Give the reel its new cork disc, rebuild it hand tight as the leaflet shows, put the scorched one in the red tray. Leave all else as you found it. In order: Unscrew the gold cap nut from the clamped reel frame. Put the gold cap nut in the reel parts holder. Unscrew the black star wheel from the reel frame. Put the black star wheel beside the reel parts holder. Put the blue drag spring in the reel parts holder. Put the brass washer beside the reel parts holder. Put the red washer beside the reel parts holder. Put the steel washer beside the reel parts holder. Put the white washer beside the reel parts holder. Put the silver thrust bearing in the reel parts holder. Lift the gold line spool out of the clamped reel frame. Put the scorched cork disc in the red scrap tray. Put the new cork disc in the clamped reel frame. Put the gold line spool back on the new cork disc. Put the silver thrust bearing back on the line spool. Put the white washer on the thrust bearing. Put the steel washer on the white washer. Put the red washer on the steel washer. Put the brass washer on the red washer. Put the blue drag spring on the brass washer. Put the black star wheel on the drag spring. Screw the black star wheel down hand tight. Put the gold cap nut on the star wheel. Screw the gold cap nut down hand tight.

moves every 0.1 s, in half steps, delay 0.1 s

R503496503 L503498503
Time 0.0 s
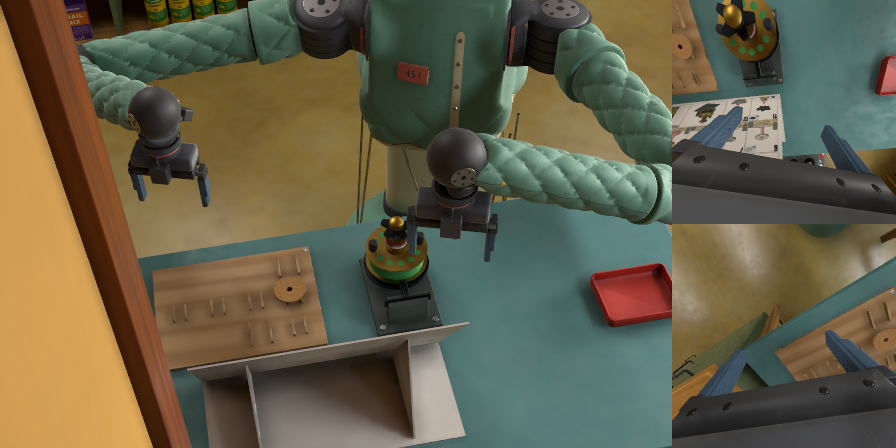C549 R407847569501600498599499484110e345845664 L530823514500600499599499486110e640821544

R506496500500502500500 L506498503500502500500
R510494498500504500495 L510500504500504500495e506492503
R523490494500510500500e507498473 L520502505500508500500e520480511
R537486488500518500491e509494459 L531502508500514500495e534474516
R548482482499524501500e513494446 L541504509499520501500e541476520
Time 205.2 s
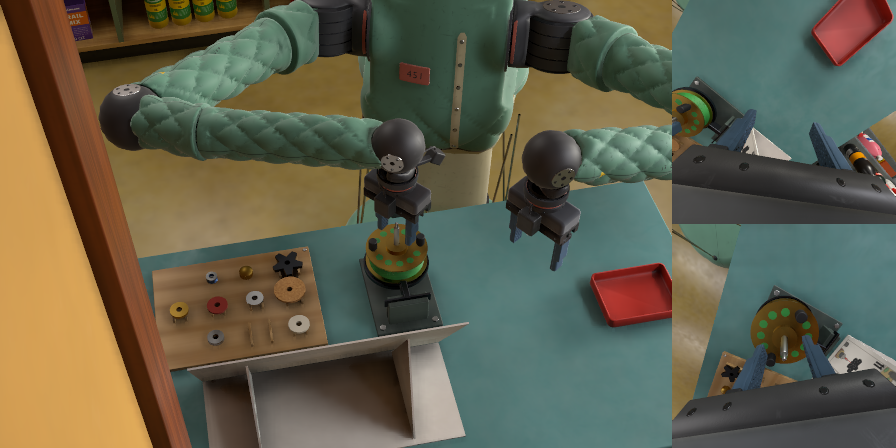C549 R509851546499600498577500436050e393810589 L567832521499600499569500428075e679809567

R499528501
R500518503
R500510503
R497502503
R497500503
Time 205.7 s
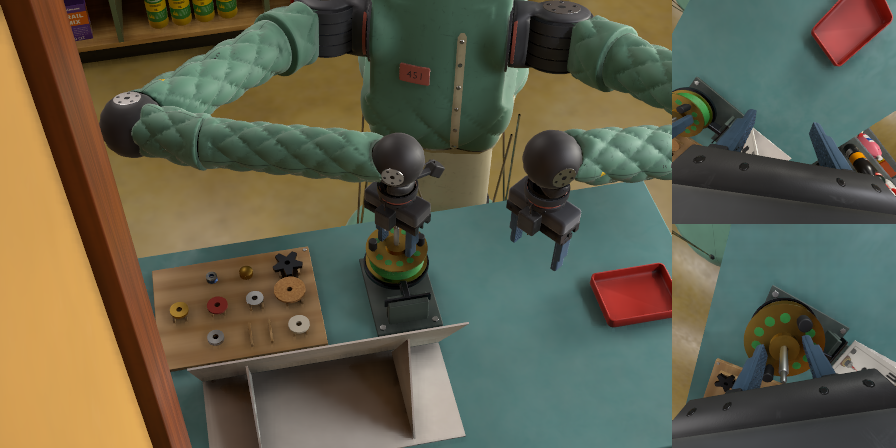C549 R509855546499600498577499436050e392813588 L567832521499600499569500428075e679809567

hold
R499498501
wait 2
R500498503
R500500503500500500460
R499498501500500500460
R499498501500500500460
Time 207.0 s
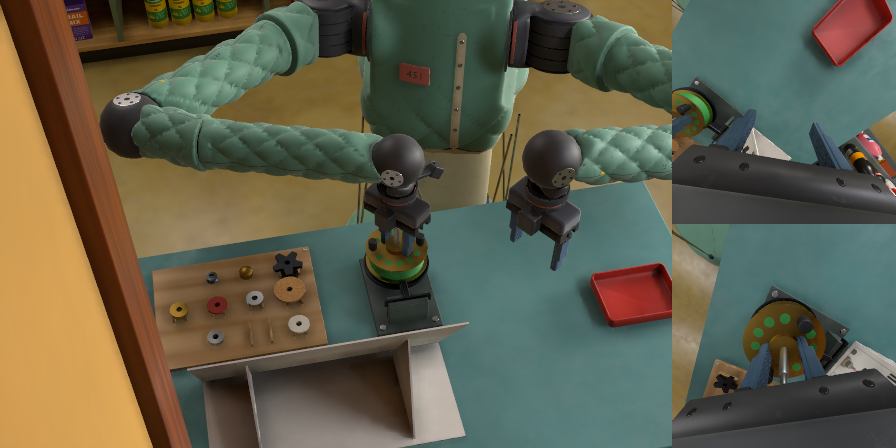C549 R509856546499600498577500436036e393814588 L567832521499600499569500428075e679809567

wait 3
R499494501
R499492501
R499486501
R500480503
R500474503
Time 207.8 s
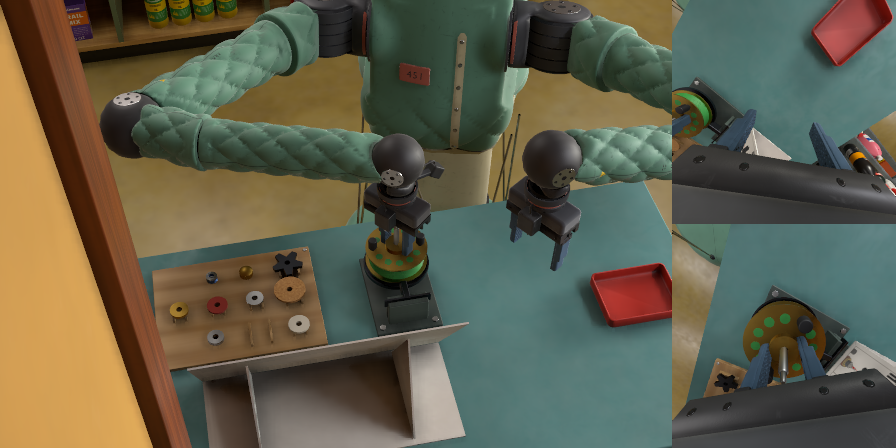C549 R509854546499600499577500436036e393813588 L567832521499600499569500428075e679809567

R497472503
R497474503
R499474501
R499474501e504490498
R499478504
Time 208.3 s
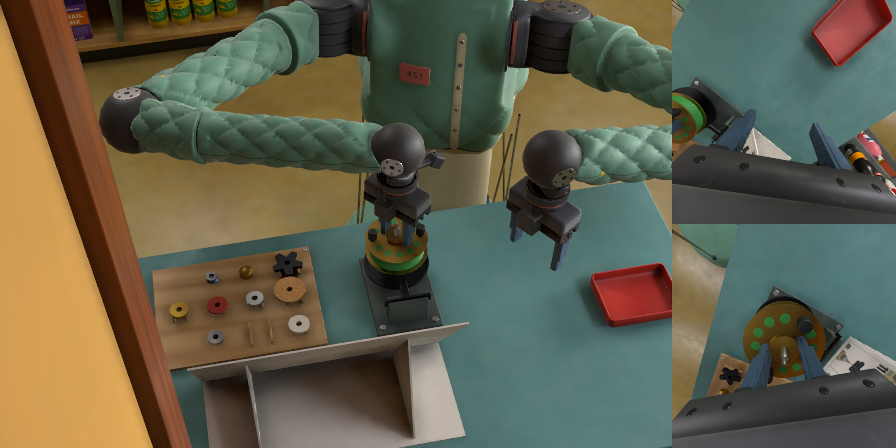C549 R509848546499600498577499436036e393809589 L567832521499600499569500428075e679809567

R499484504
R499490501
hold
R500494503
hold
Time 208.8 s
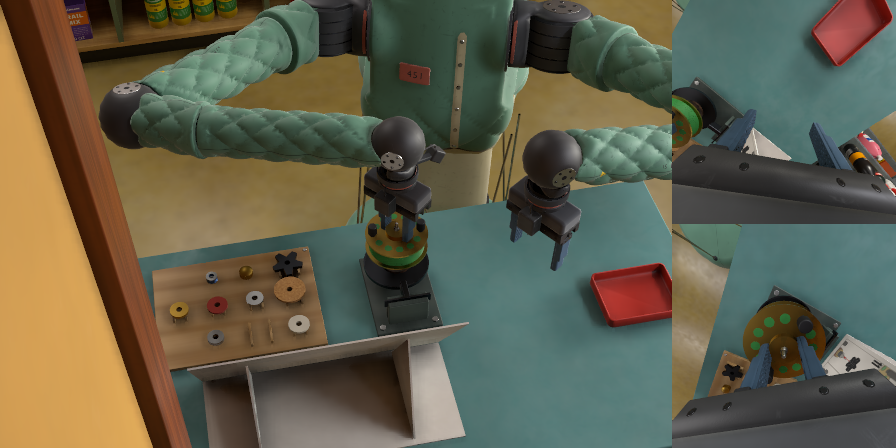C549 R509846546499600498577499436036e393808589 L567832521499600499569500428075e679808567

R499496504
hold
hold
R499494501
R499488501
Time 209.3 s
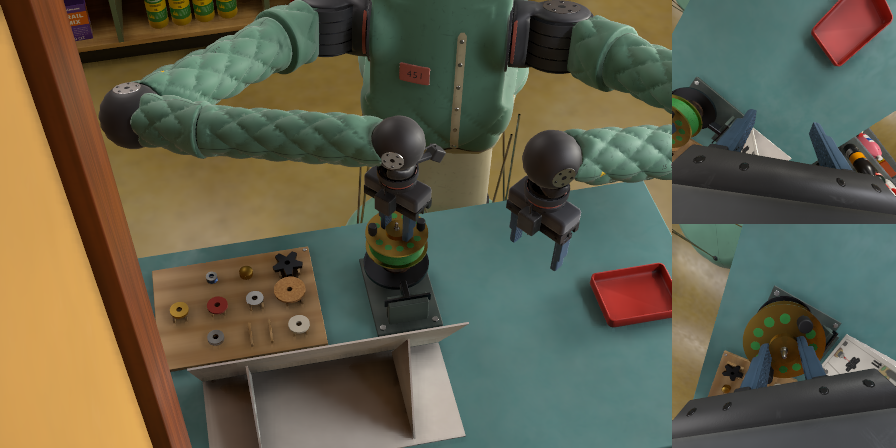C549 R509846546499600498577499436036e393808589 L567832521499600499569500428075e679808567

R499482501
R500476503
R499472504
R499468501
R499466501
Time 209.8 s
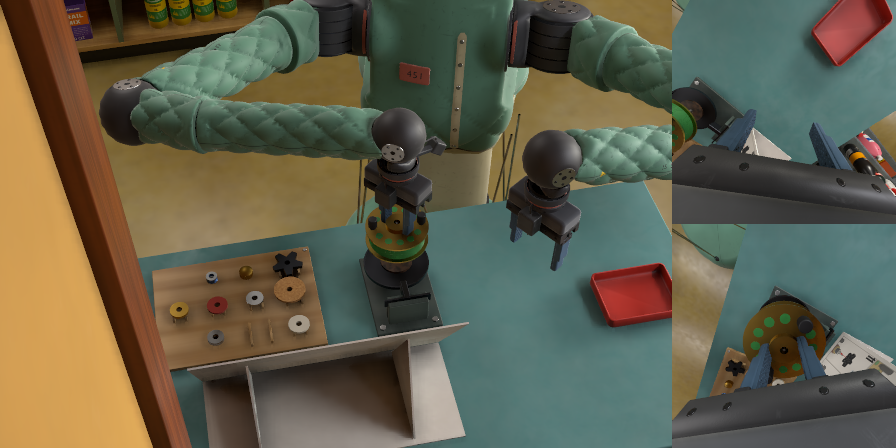C549 R509839546499600498577500436036e394806589 L567832521499600499569500428075e679808567

R499464501
R499466501
R499466501
R499468501e506488500
R497468503
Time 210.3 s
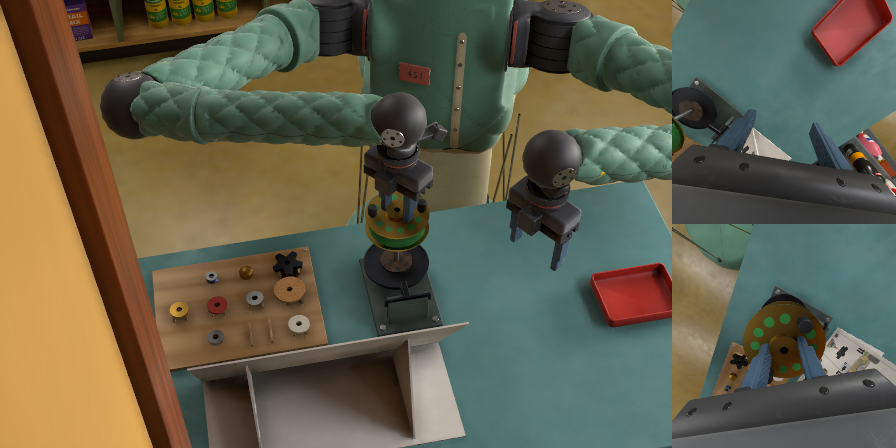C549 R509832546499600498577499436036e395801590 L567832521499600499569500428075e679809567

R497470503
R497472503
R499480501
R500488503
R499492504
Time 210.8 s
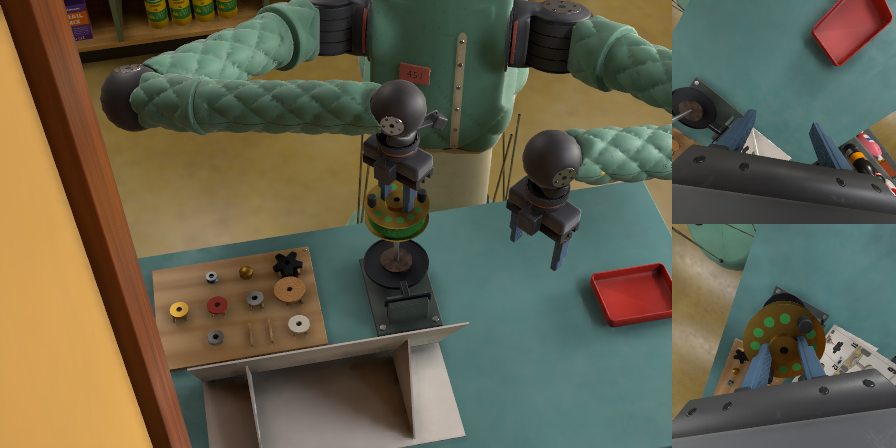C549 R509826546499600498577499436036e396799590 L567832521499600499569500428075e679809567

hold
hold
R499496501
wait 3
R493496504
R485494505
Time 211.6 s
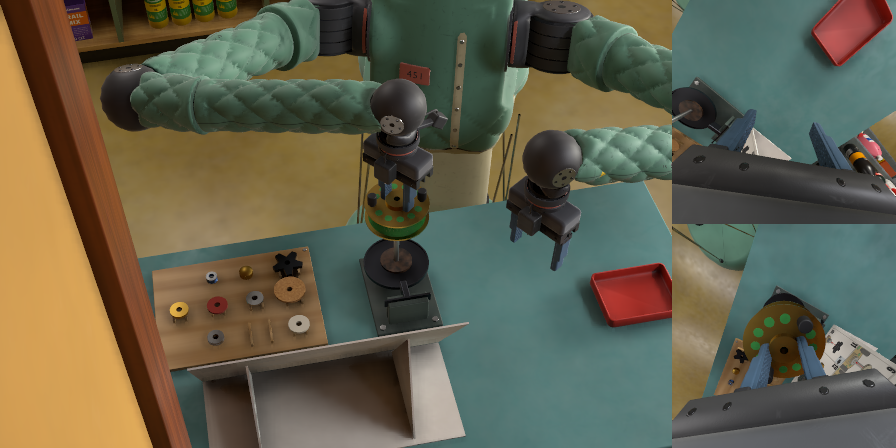C549 R509826546499600498577499436036e395799590 L567832521499600499569500428075e679809567

R469494503
R453496502
R441496501e462514528
R431492503e457494542
R425490503e454482553
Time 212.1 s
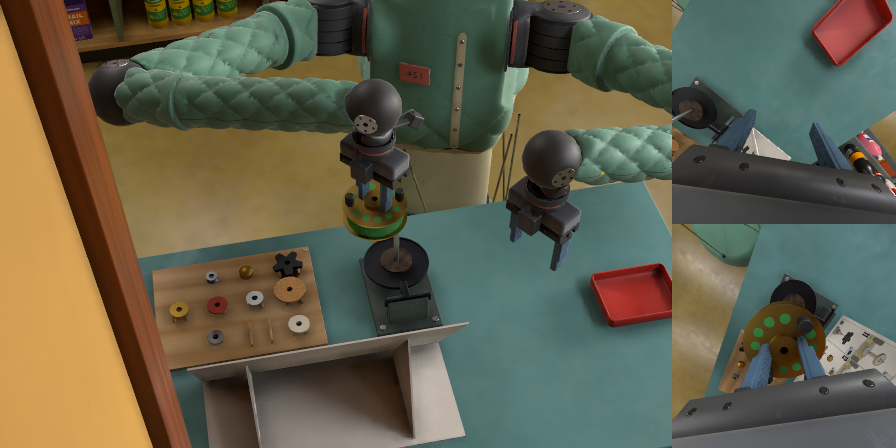C549 R496826546500600498577499436036e386799599 L567832521499600499569500428075e679808567

R426490502e457496548
R426494502e460516539
R425496503e460522536
R422498503e460522539
R424496502e463522539
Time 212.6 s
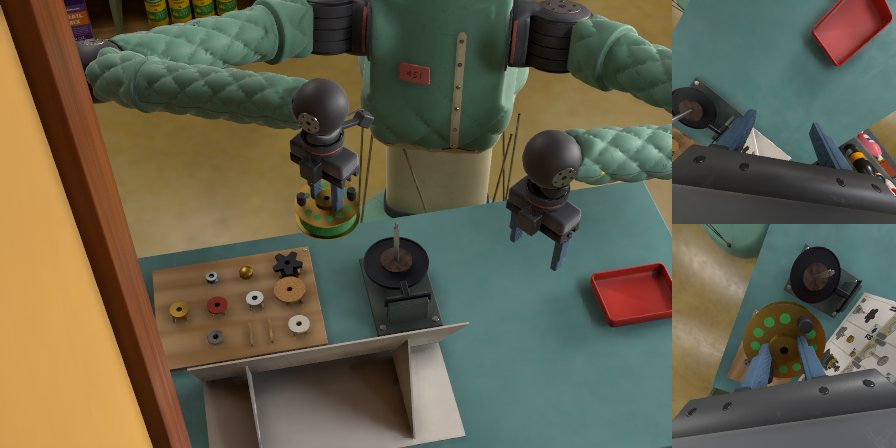C549 R473825546500600498577499436036e373800613 L567832521499600499569500428075e679808567

R422500500e465526539
R422502500e467526537
R426504502e470524535
R426504502e471522536
R426508502e472524535
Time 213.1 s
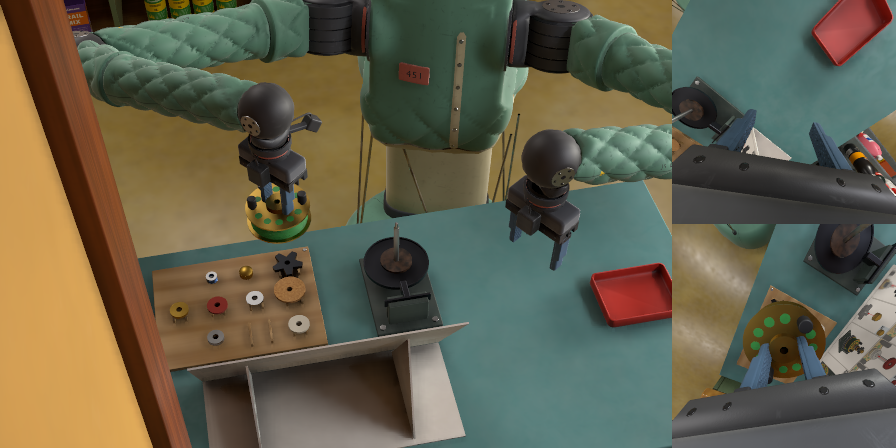C549 R452827546500600498577499436036e363806625 L566832521499600499569500428075e679809567

R428510500e475526534
R429516499e477526533
R431520497e479528530
R431522497e479524530
R431524500
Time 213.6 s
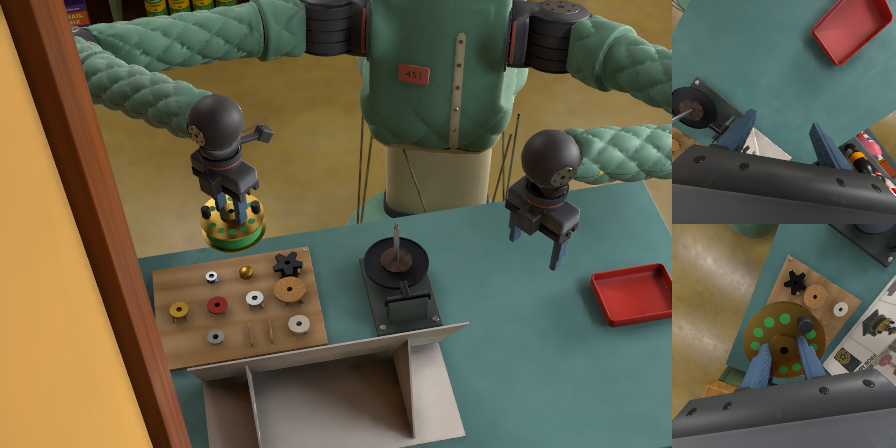C549 R432833545500600498577499436036e356813637 L566831521500600499569500428075e679809567

R432522501
R432524501
R434520500
R434518500
R431520500e488514527
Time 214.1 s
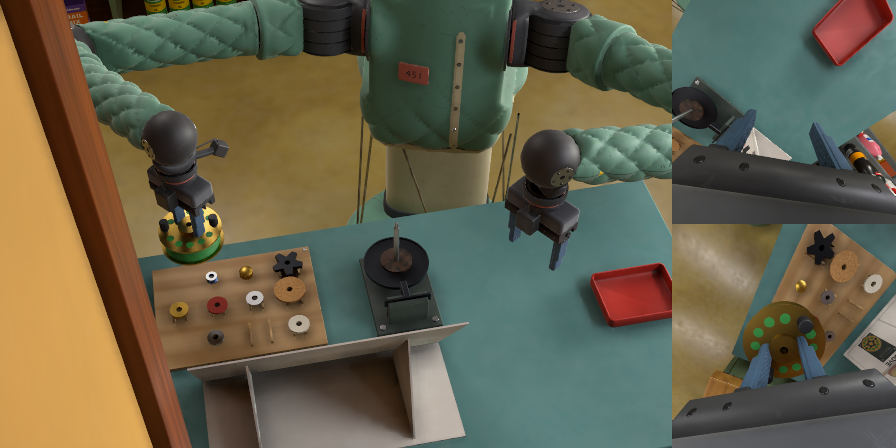C549 R412840545500600498577499436036e351819647 L566831521500600499569500428075e679809567

R435520499
R445516500
R459514499
R475506501
R486502500
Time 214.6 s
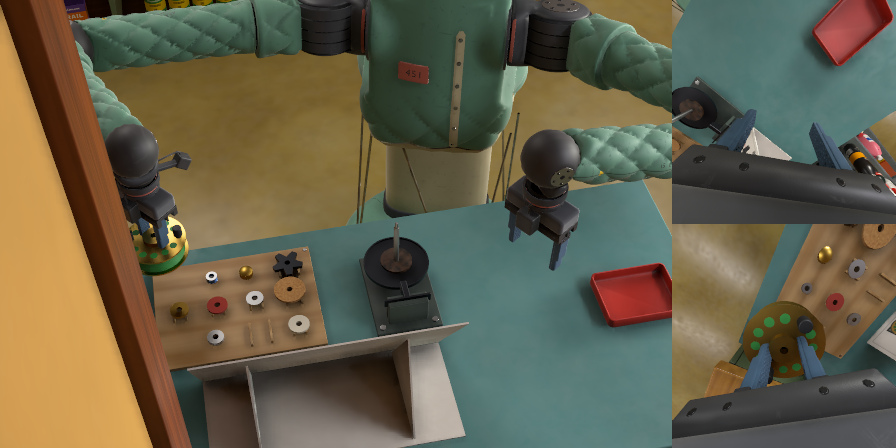C549 R400845544500600498577499436036e348822654 L566831521500600499569500428075e679808567

R496498502
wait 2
R501496501
hold
R504496501
hold
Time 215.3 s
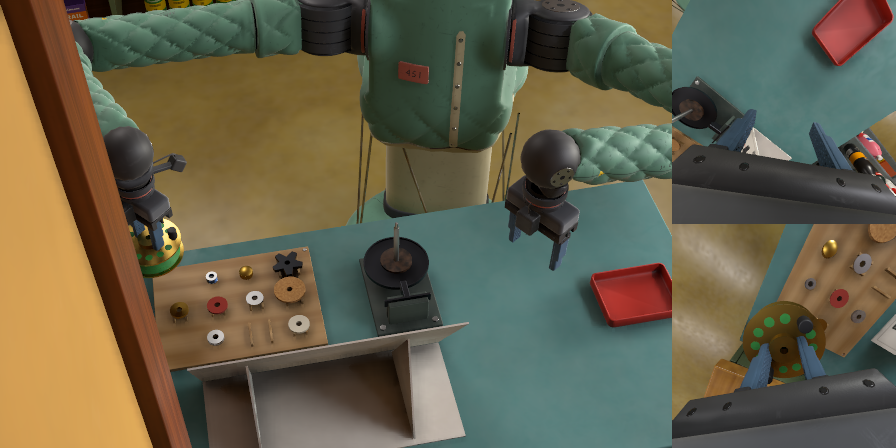C549 R400846544500600498577499436036e348823654 L566831521500600499569500428075e679808567

R504494501
hold
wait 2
L500496503500502500500
L499496504500504500500
L494496506501508499500
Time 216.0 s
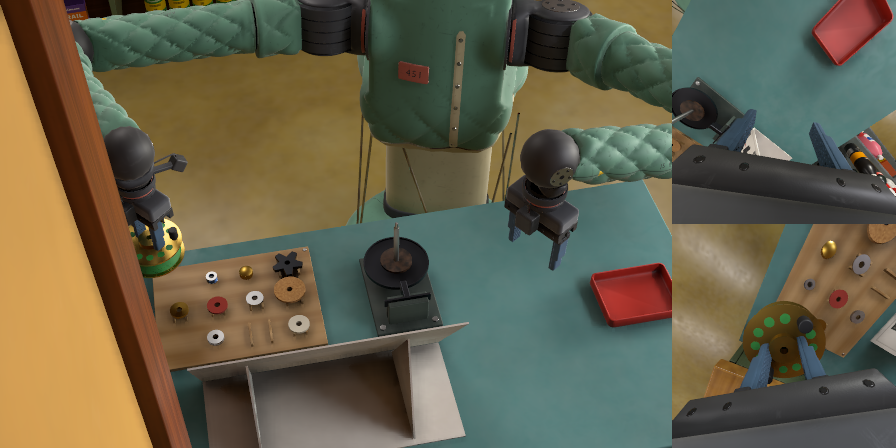C549 R400846544500600498577499436036e348822654 L566831521500600499568500427075e678808567

L493496507501512499500
L489496509503518497500e480486489
L486496512503522494500e477470492
L481492515503526494500e471472489
L478492515503530494500e470472488
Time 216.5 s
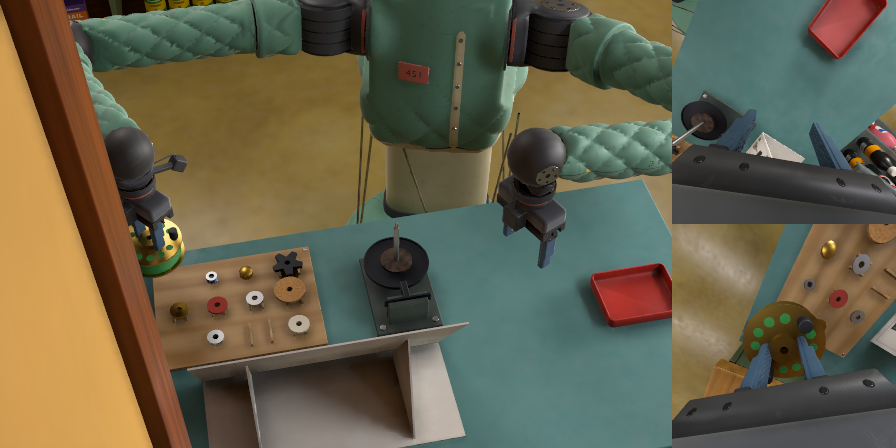C549 R400846544500600498577499436036e348823654 L562831523504600502553499415075e674803566

L476494513503532494500e467466488
L475492515503534494500e466470487
L476494516503534494500e463472487
L475494515501534493500e463466489
L476492516501534493500e462470488
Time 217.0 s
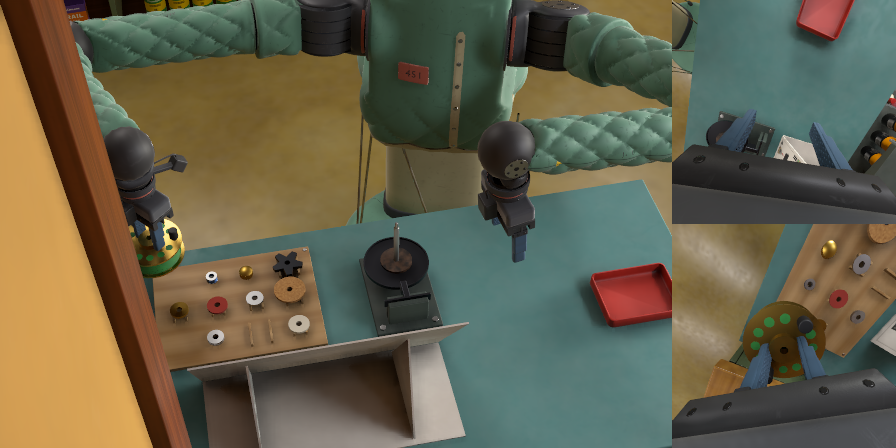C549 R400846544500600498577499436036e348823654 L554829527512599501521499402075e667793564

L475490517501534493500e460468490
L476492516501532493500e460462492
L475492515500532492500e460468492
L475492515500534492500e459468494
L473492513498534493500e459464497
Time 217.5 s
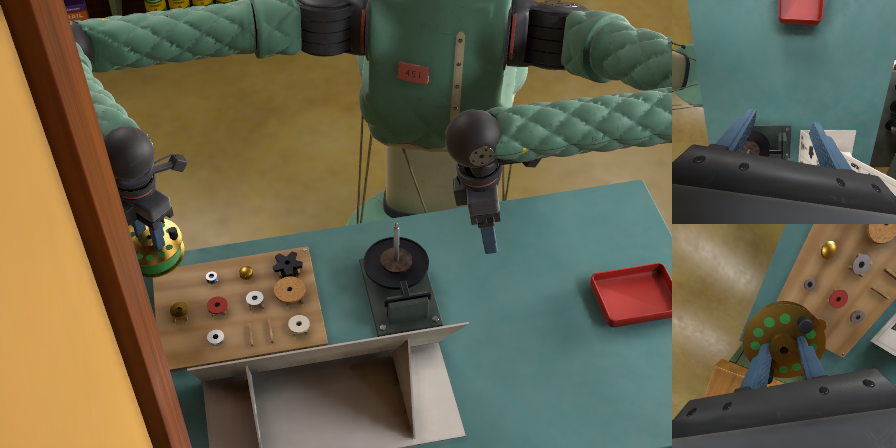C549 R400846544500600498577499436036e348823654 L546828530519598497488500401075e658783564

L475490515498534493500e462470494
L476492516498534493500e464488488
L476492516498534493500e466492487
L476492516497534494500e466478495
L475492515497534494500e466464504
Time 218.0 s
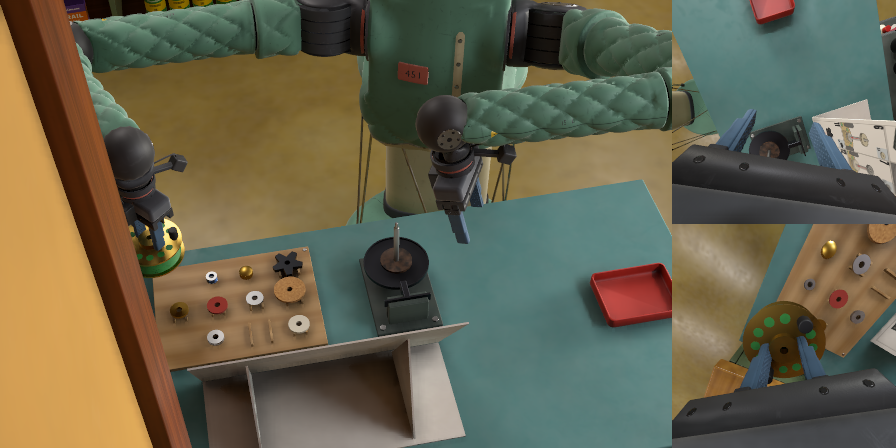C549 R400846544500600498577499436036e348823654 L540826533523597489460499408075e650775564

L473492516496534493500e465474499
L473492516496534493500e466490492
L473498516494534494500e470498488
L473498516494534494500e471500486
L473496516496532496500e471502486
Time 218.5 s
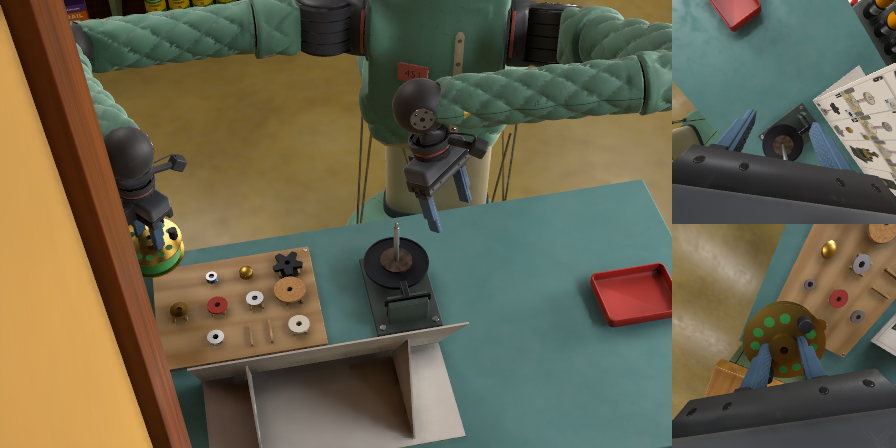C549 R400846544500600498577499436036e348823654 L532826537524594477432499426075e643770564

L469498515496532496500e470502488
L468498513493534496500
L466500515493534496500
L466504515494532497500
L462510516494534497500
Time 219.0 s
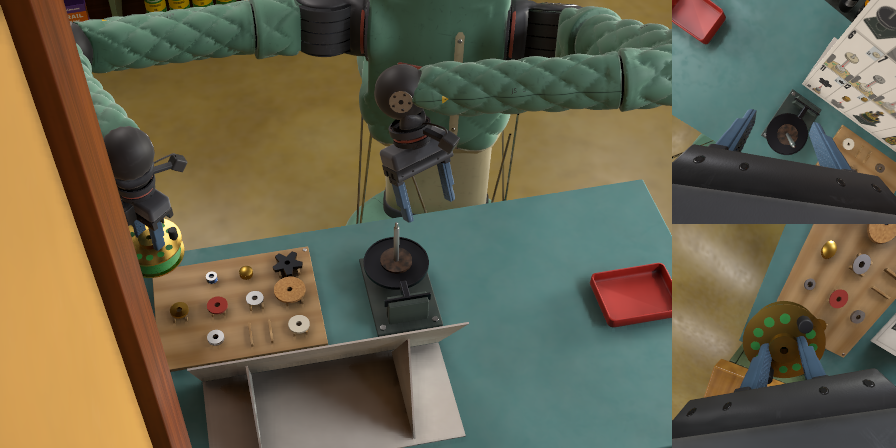C549 R400846544500600498577499436036e348823654 L522826541519592465413499451075e637769562

L459514514493534496500e466506484
L456518514491534497500e466508484
L458524515493532499500e468514481
L472532512494524500500
L485538507496516502500
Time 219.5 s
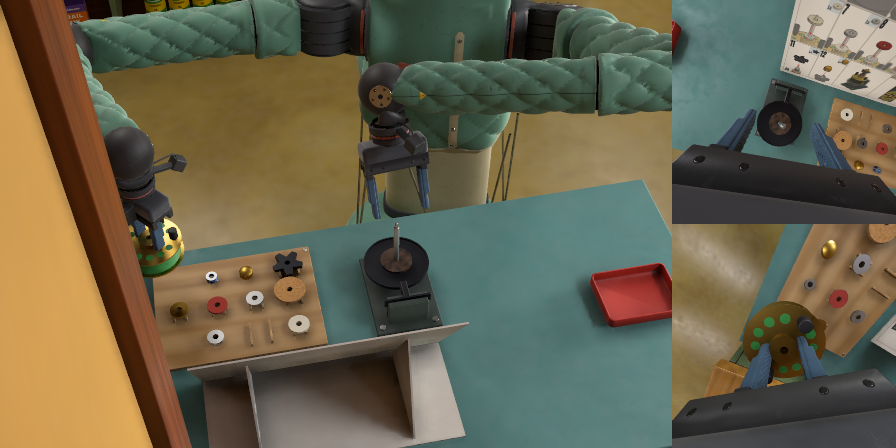C549 R400846544500600498577499436036e348823654 L510834544509589455402499480075e630771559

L496542504
L500540503500502500500
L503532503
L503528503
L503520503e491512492
